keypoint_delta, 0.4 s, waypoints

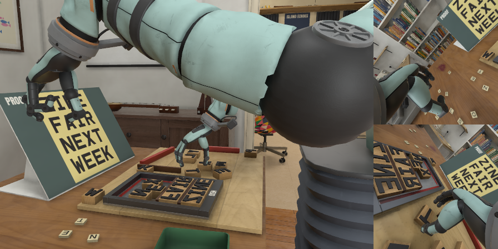R 20 254 807, 0 100 0, -99 0 -11, 56, tips 13 5 105, 18 74 105, 4 74 105. L -197 72 421, 0 100 0, 96 0 -29, 27, tips 13 -12 90, 13 -67 92, 5 -37 62. Base. Camera 313, 0 17 99, 100 0 0

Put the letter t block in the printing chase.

R500516500495501500504501501t500500500i500500500 L500500500504500499496500501t500500500i500500500m500499500 B500500500
